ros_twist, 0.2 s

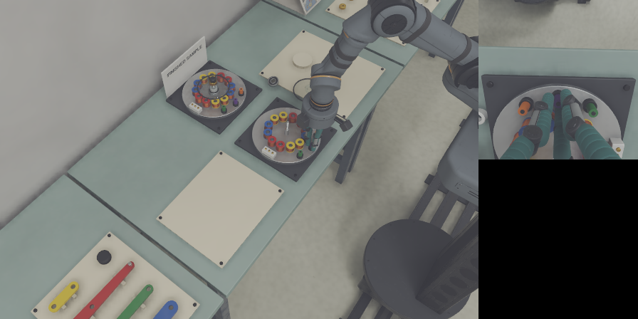R 498 168 899, 0 -1 -100, -70 72 0, 13. Base. Camera 175 924 2035, 35 -42 -84, -79 -61 -2

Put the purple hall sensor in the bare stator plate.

twist: {linear: {x: 0.000, y: 0.000, z: 0.000}, angular: {x: 0.00, y: 0.03, z: 0.00}}
gripper: {position: 0.026}
cmd_vel: {linear: {x: 0.000, y: 0.000}, angular: {z: 0.00}}
